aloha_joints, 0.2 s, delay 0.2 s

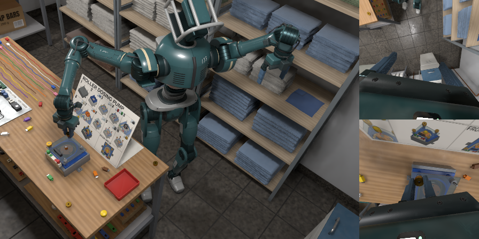R joints 84 136 -105 110 -93 70 -161, 86 -599 978, -1 0 -100, 71 71 -1, 22. L joints 141 42 -102 85 127 -115 48, 397 232 1390, 0 0 -100, 0 100 0, 110. Torso joints 497. Base. Camera 1167 -655 2206, -59 36 -72, 40 91 12
[2.459, 0.725, -1.774, 1.485, 2.220, -2.011, 0.841, 1.00, 1.467, 2.371, -1.840, 1.925, -1.625, 1.229, -2.803, 0.20, 0.497, 0.000, 0.000, 0.000]

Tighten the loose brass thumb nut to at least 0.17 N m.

[2.462, 0.719, -1.772, 1.471, 2.222, -2.019, 0.837, 1.00, 1.473, 2.378, -1.828, 1.927, -1.619, 1.244, -1.865, 0.12, 0.493, 0.000, 0.000, 0.000]
